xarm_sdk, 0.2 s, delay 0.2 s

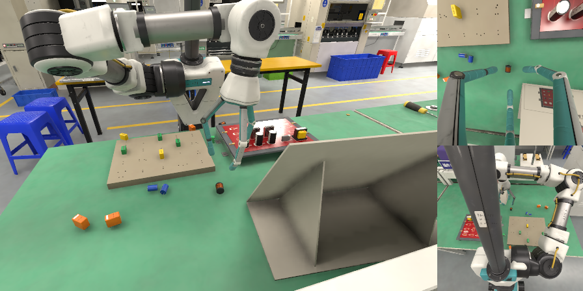R 558 -17 88, -3 -14 -99, 56 82 -13, 67, tips 0 -40 200, 35 20 200, -35 20 200. Base. Camera 982 -176 398, -81 26 -53, 30 95 0
arm.set_servo_cartesian([557.8, -17.1, 88.2, -172.4, 3.0, 145.9])
arm.set_gripper_position(327)
arm.move_thumb(0.0, -40.1, 199.5)
arm.move_index(34.7, 19.8, 199.7)
arm.move_middle(-34.7, 19.9, 199.7)
base.move(0.0, 0.0, 0.0)

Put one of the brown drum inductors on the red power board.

arm.set_servo_cartesian([569.7, -4.4, 75.8, -168.0, 0.0, 168.7])
arm.set_gripper_position(328)
arm.move_index(34.8, 20.1, 199.7)
arm.move_middle(-34.2, 19.4, 199.8)
base.move(-0.1, 0.0, 0.0)
